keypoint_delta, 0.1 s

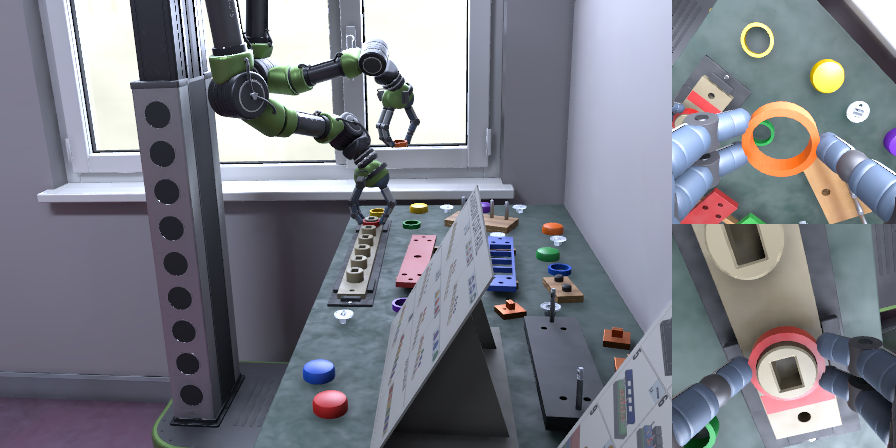R 69 516 1719, -2 100 1, -95 -2 31, 39, tips 0 -28 145, 12 28 147, -12 28 147. L 155 341 1862, 0 100 0, 88 0 47, 39, tips 0 27 145, 12 -28 146, -12 -28 146. Base. Camera 557, -1 29 96, 100 5 0

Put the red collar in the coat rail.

R500506500486500505514500495t500514496i500489497m500489497 L500500500487500493513500507t500486496i500512497m500512497 B500500500
